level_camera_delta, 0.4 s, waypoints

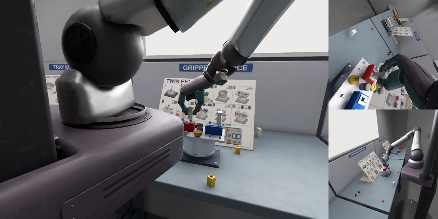R 96 145 596, 5 93 35, -94 -7 32, 11, tips 16 34 124, 23 60 125, 6 59 124, -10 43 56, -22 42 51. Base. Camera 311, 0 23 97, 100 -1 0

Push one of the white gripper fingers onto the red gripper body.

R500498500500500500489t503515495i499491497m500493497r500500500l501499500 B500500501
